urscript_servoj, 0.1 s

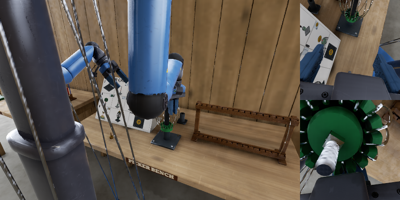R joints -4 -17 120 0 -103 -38, 325 -198 959, 0 0 -100, 67 -75 0, 11. L joints 4 -14 124 44 -104 -75, 353 83 1057, 6 -67 -74, -100 -9 0, 94. Torso joints 841. Base. Camera -331 -381 1309, 84 38 -40, 40 -92 -3
servoj([-0.0753, -0.3026, 2.0962, -0.0026, -1.7912, -0.6551]) # right
rq_move(225) # right
servoj([0.0629, -0.2384, 2.1723, 0.7640, -1.8198, -1.3018]) # left
rq_move(0) # left
set_torso([0.841])
set_base([0.000, 0.000, 0.0000])

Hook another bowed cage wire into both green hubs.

servoj([-0.0758, -0.3029, 2.0943, -0.0028, -1.7893, -0.6547]) # right
rq_move(199) # right
servoj([0.0630, -0.2387, 2.1732, 0.7641, -1.8202, -1.3016]) # left
